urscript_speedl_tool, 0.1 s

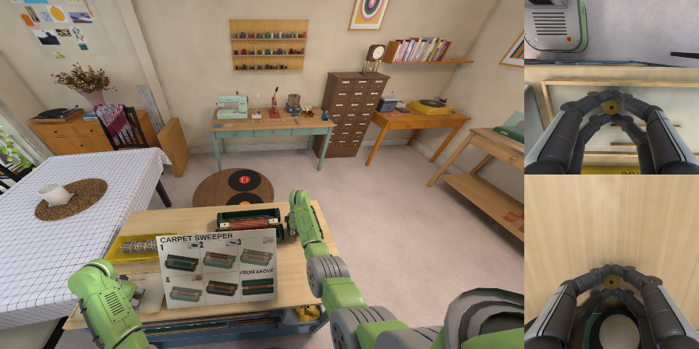R 158 808 487, 0 100 0, 11 0 -99, 0, tips 19 -6 146, 18 6 147, -18 6 147, -18 -5 147. L -485 800 188, 0 100 0, -100 0 -7, 0, tips 19 6 146, 18 -6 146, -18 -6 146, -18 6 146. Base. Camera 1703, 0 65 76, 100 0 0

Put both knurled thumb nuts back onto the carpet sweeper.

speedl(in_tool([0.000, 0.000, -0.077, -0.01, 0.00, -0.22]), a=5) # right
rq_move(255) # right
set_thumb([0.000, 0.000, 0.000]) # right
set_index([0.000, 0.000, 0.000]) # right
set_middle([0.000, 0.000, 0.000]) # right
set_ring([0.000, 0.000, 0.000]) # right
speedl(in_tool([-0.005, -0.004, -0.101, 0.00, 0.00, -0.24]), a=5) # left
rq_move(255) # left
set_thumb([0.000, 0.000, 0.000]) # left
set_index([0.000, 0.000, 0.000]) # left
set_middle([0.000, 0.000, 0.000]) # left
set_ring([0.000, 0.000, 0.000]) # left
set_base([0.000, 0.000, 0.00])
